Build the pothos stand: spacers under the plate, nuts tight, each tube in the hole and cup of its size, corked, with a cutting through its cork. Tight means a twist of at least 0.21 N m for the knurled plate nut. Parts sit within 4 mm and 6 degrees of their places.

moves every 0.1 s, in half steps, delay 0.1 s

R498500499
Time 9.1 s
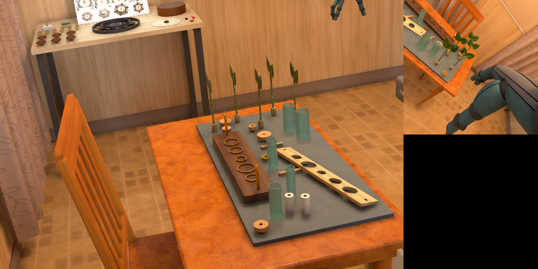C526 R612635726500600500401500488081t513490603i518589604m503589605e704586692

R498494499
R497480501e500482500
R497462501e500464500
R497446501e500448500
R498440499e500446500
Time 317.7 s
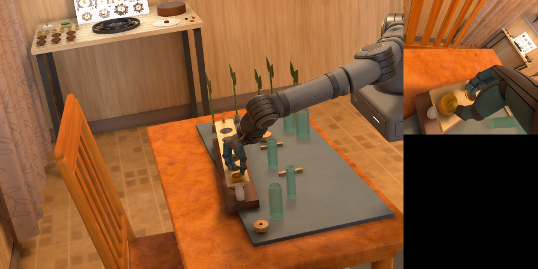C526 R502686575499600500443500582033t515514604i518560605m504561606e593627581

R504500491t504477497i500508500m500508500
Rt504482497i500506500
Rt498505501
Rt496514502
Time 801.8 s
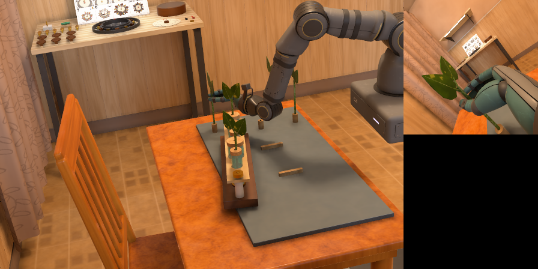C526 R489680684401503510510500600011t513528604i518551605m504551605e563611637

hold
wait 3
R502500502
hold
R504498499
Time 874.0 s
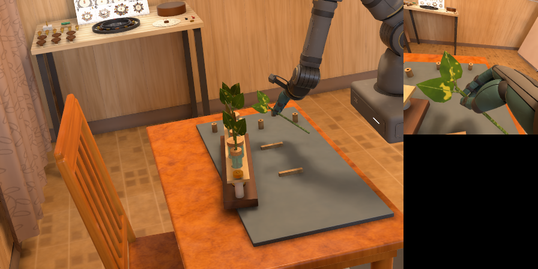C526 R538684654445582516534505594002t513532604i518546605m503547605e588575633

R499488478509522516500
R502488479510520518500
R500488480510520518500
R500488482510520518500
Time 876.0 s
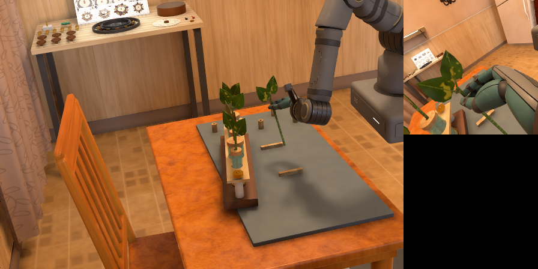C526 R534669629421529553557507582002t513532604i518546605m503547605e582587611

R488484460515492522500
R490484461514492520500
R491484465514494518500
R490484469513494516500
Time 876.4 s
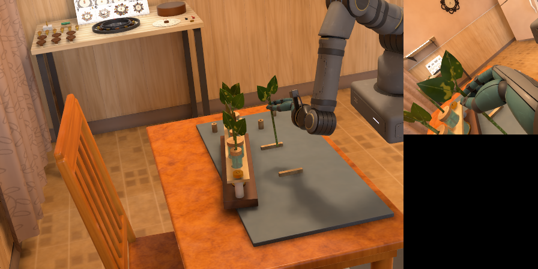C526 R532665622416514552553506585002t513532604i518546605m503547605e582591606

R488486474511496514500
R492488479508496511500
R496490482506496509500
R498492488506496507500
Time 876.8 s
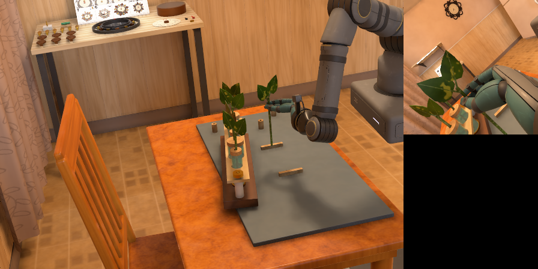C526 R530663617414504550550505586002t513532604i518546605m503547605e582595602

R498496492t499504499
R497498496
hold
hold
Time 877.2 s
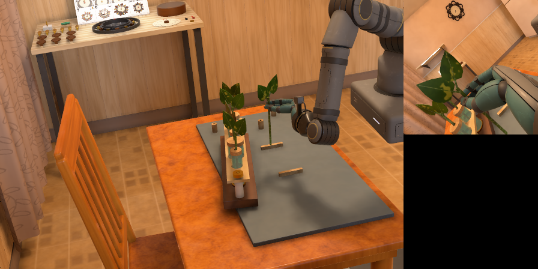C526 R530662615413501549549504587002t512532604i518545605m503547605e582596601

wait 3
R499498504
hold
Rt501504499m500498499
hold
hold
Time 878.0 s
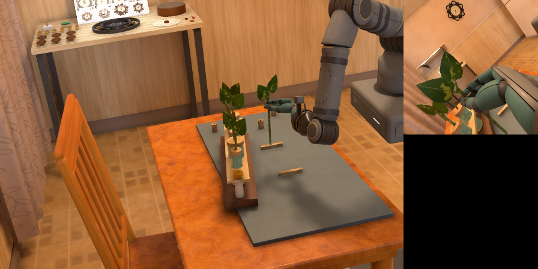C526 R529662615413501549549504587002t512532604i518546605m503547605e582596601

R498498500
R496494501
R494490499
R492484500
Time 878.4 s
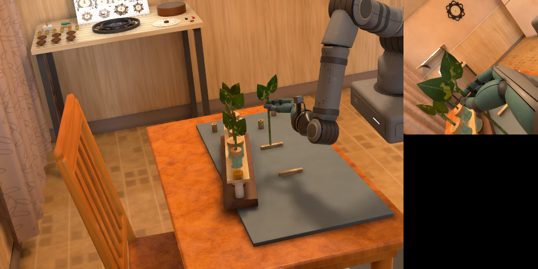C526 R529661615413501549549504587002t513532604i518546605m503547605e582596601

R489476498498500500500
R485470497
R482466493
R480462492498500500500
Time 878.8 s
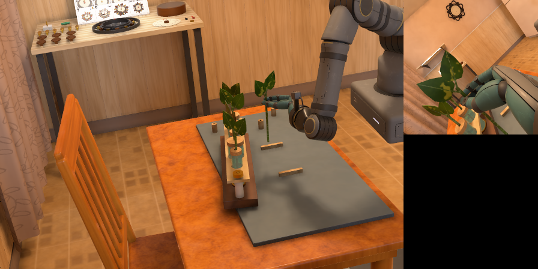C526 R528658615413501549549505587002t513532604i518546605m503547605e583594602

R478458492
R476456495498500498500
R476460495
R476464495
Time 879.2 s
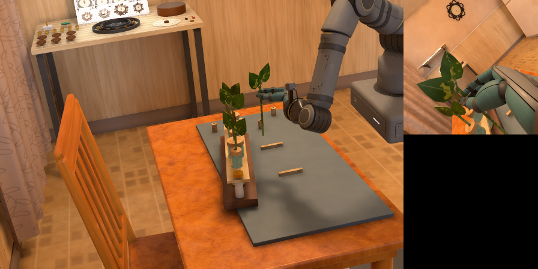C526 R524651613413502549549506587002t513532604i518546605m503547605e584590603

R476472493498500500500
R473476495
R467482497
R463486497
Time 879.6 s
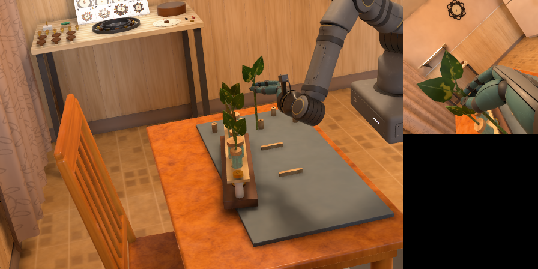C526 R520646612413503549549506587002t513532604i518546605m503547605e585589605

R461492500
R461498500
R462502502
R464504501
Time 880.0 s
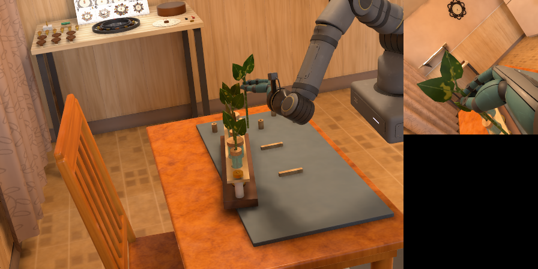C526 R513644611413503549549506587002t513532604i518546605m503547605e583591605

R468504503
R472502504
R478502504
R482502504
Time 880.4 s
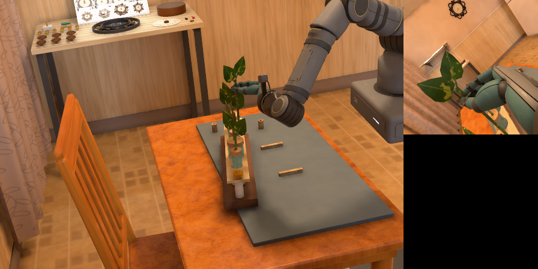C526 R507645611413503549549506587002t513532604i518546605m503547605e581594604

R488502502t501505498
R493502504
R496500503
hold
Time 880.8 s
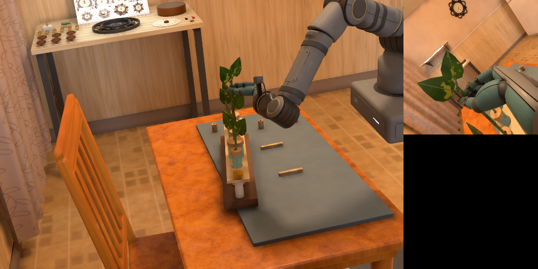C526 R505645611413503549549506587001t513532604i518546605m503547605e580596604

hold
R500500502
R501500504
R503500505
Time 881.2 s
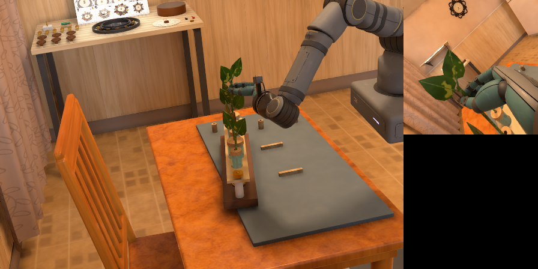C526 R505645612413503549549506587001t513533603i518546605m503547605e580596604

R504498507
R504500507
R502500508
R502502508
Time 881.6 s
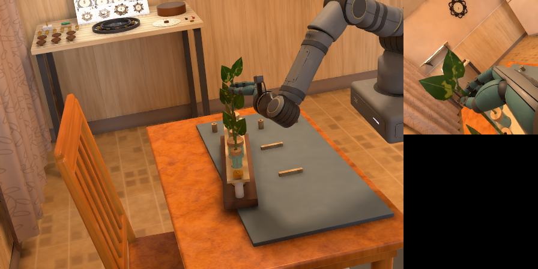C526 R505645612413503549549506587001t513533603i518546605m503547605e580595604

R501500506
hold
hold
R501498504
R503498504
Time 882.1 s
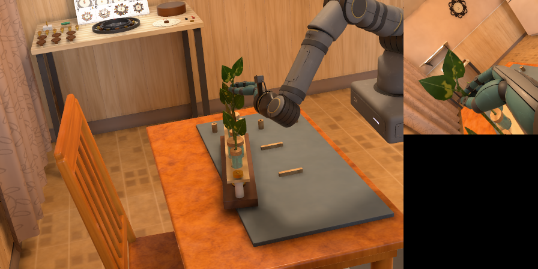C526 R506646613413503549549506587001t513533603i518546605m503547605e580595605

hold
R503500504
R501502504
hold
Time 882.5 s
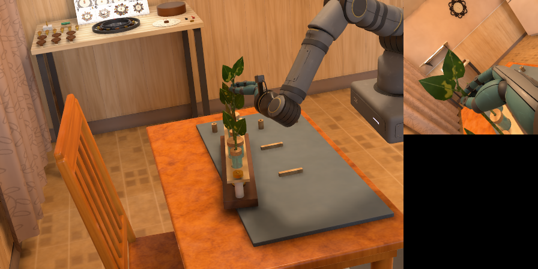C526 R506646613413503549549506587001t513533603i518546605m503547605e580594605

R499504504
R498504502
R498506502
R498504502
